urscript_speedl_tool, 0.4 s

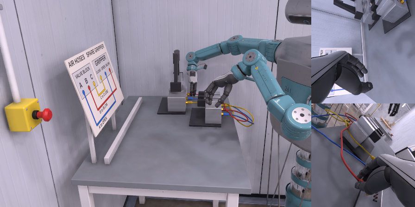R 200 584 1653, -6 100 1, -13 0 -99, 6, tips 17 36 124, 23 56 125, 5 59 126. L 209 416 1057, -46 82 -34, 59 0 -81, 26, tips 15 -26 125, 21 -68 125, 4 -67 125. Base. Camera 1520, -2 36 93, 100 5 0

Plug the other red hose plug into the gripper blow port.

speedl(in_tool([-0.025, -0.001, 0.000, 0.01, -0.04, 0.01]), a=5) # right
rq_move(255) # right
set_thumb([0.000, 0.000, 0.000]) # right
set_index([0.000, 0.000, 0.000]) # right
set_middle([0.000, 0.000, 0.000]) # right
speedl(in_tool([0.000, 0.000, 0.000, 0.00, 0.00, 0.00]), a=5) # left
rq_move(186) # left
set_thumb([0.000, 0.000, 0.000]) # left
set_index([0.000, 0.000, 0.000]) # left
set_middle([0.000, 0.000, 0.000]) # left
set_base([0.000, 0.000, 0.000])
